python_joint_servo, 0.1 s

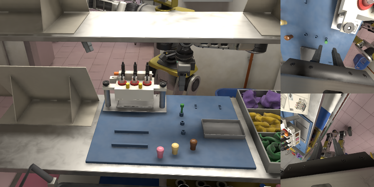R joints 116 76 -109 116 -58 77 44, 363 -242 1055, -2 47 -88, -13 -88 -46, 36. L joints 123 79 -110 123 -78 96 -7, 337 324 1048, 0 -1 -100, -78 -62 0, 32. Torso joints 430. Base. Camera 1169 859 1637, -62 -57 -54, -67 74 -2
right.servo_j([2.032, 1.327, -1.896, 2.026, -1.019, 1.345, 0.773])
right.gripper.move(0.036)
left.servo_j([2.141, 1.373, -1.923, 2.153, -1.363, 1.679, -0.129])
left.gripper.move(0.032)
torso.move(0.430)
base.move(0.000, 0.000, 0.000)

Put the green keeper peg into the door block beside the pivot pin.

left.servo_j([2.077, 1.418, -1.954, 2.171, -1.442, 1.621, -0.159])
